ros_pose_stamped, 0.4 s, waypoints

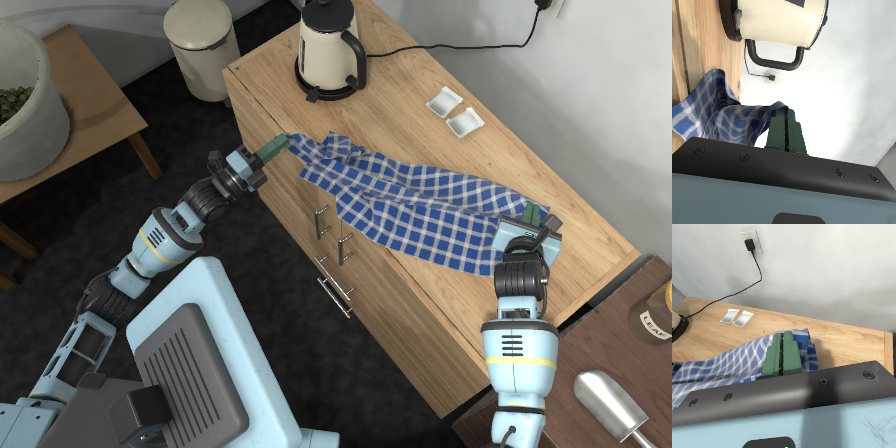R 652 -616 704, 87 -23 -44, -25 -97 1, 2. L 786 -99 644, 73 -68 12, -9 9 99, 2. Camera 121 -319 1767, 39 7 -92, 12 -99 -2
right_pose: {position: {x: 0.6516, y: -0.6160, z: 0.7036}, orientation: {x: 0.842, y: -0.105, z: 0.525, w: 0.069}}
right_gripper: {position: 0.0021}
left_pose: {position: {x: 0.7861, y: -0.0993, z: 0.6440}, orientation: {x: 0.607, y: 0.264, z: 0.298, w: 0.688}}
left_gripper: {position: 0.0019}

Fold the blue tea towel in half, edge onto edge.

right_pose: {position: {x: 0.6356, y: -0.6359, z: 0.7655}, orientation: {x: 0.831, y: -0.103, z: 0.542, w: 0.071}}
right_gripper: {position: 0.0000}
left_pose: {position: {x: 0.7704, y: -0.1066, z: 0.7302}, orientation: {x: 0.618, y: 0.260, z: 0.285, w: 0.685}}
left_gripper: {position: 0.0009}
